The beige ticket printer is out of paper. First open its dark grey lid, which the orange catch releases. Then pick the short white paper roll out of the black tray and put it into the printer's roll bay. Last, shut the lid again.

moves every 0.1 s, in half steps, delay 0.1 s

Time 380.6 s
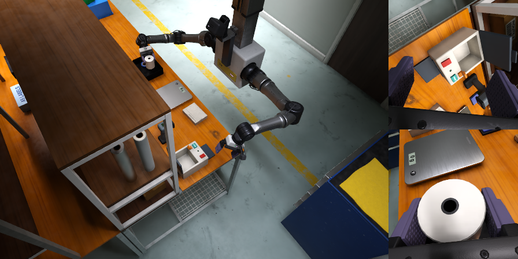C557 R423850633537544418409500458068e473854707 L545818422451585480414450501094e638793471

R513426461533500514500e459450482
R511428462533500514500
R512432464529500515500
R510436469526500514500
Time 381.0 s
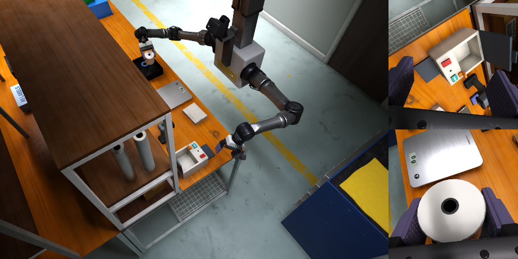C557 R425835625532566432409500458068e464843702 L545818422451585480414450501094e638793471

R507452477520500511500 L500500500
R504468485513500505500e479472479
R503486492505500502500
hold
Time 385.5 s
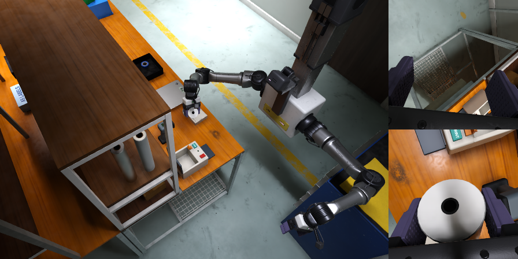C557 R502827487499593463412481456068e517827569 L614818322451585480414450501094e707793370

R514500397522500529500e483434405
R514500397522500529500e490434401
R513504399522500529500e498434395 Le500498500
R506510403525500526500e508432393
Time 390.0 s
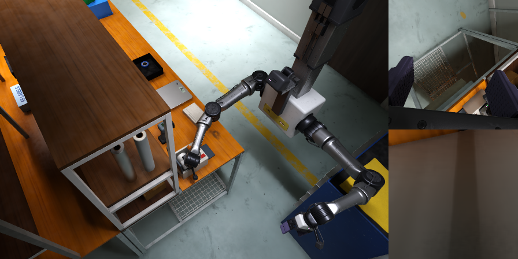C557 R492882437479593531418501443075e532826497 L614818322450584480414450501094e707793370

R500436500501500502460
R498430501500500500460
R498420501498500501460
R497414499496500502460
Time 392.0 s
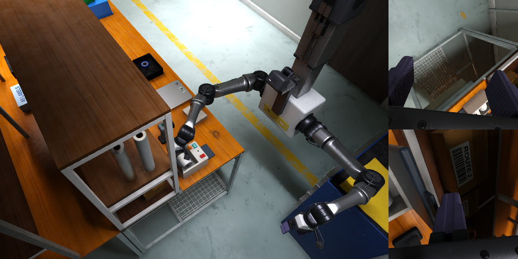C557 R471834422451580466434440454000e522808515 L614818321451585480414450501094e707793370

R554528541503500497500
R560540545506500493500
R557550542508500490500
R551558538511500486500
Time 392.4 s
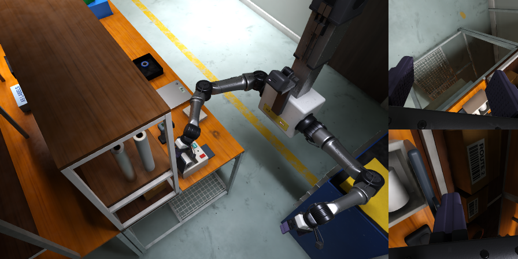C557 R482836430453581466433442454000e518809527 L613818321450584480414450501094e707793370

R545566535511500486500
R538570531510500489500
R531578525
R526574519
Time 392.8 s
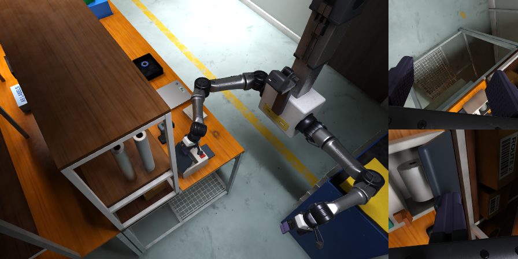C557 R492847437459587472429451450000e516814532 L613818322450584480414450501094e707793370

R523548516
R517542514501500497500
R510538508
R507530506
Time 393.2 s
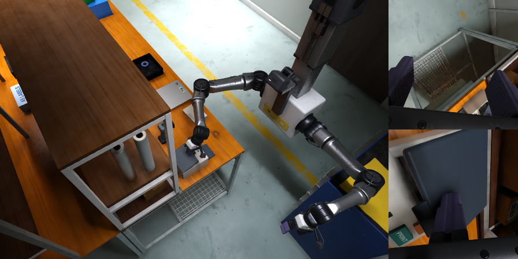C557 R496857440460587472428452450000e516817535 L614818322450584480414450501094e707793370

R503526503
R503524503
hold
hold
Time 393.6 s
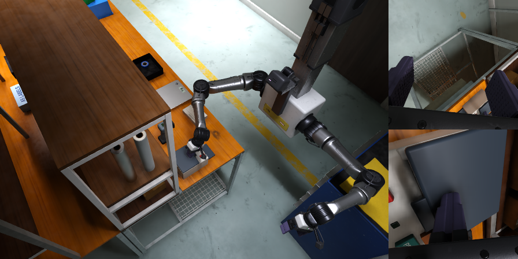C557 R497863441460587472428452450000e516820536 L613818322450584480414450501094e707793370

hold
R501488502
R503468503500500500540
R513440509500500500540
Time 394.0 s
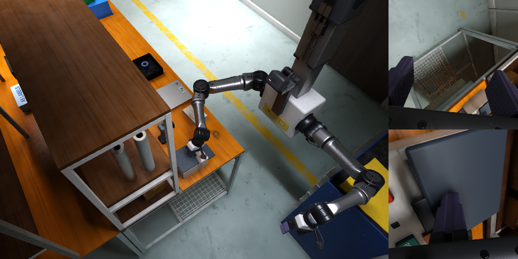C557 R497861441461588472428452450000e516819536 L614818322450585480414450501094e707793370

R523426516500500500540
R533426524500500500540
R539436528500500500540
R533452524502500499540
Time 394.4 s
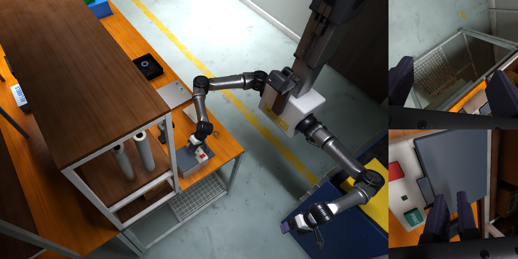C557 R503846445460587472428451450023e515811540 L613818322450584480414450501094e707793370

R522470514502500499540
R511484506500500500540
R503496501500500500540
R500500500500500500540
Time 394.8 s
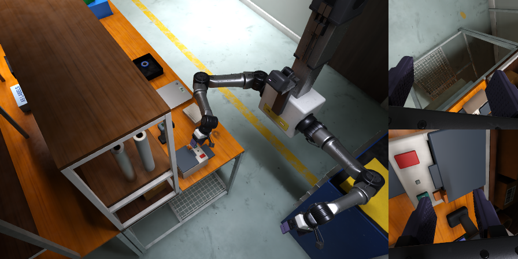C557 R507840448460588472428452450059e515809541 L614818322450584480414450501094e707793370

hold
hold
hold
hold
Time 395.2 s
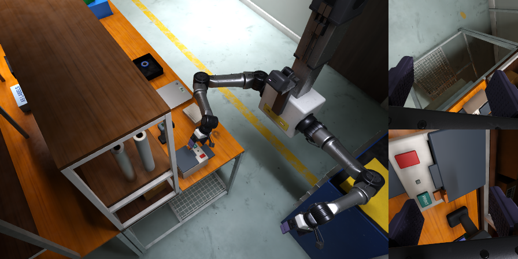C557 R507840448460588472428452450094e515809541 L614818322450584480414450501094e707793370

hold
hold
hold
hold
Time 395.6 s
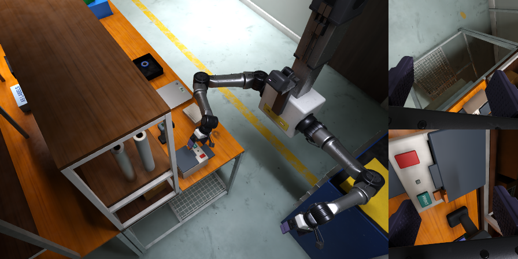C557 R507840448460588472428452450094e515809541 L614818322450584480414450501094e707793370

hold
hold
hold
hold
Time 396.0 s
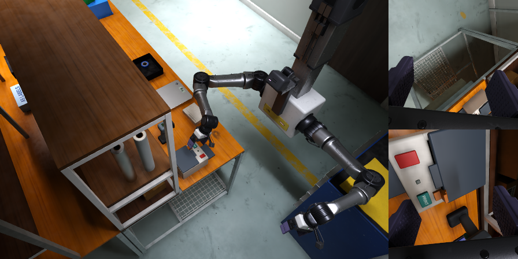C557 R507840448460588472428452450094e515809541 L614818322450584480414450501094e707793370

done
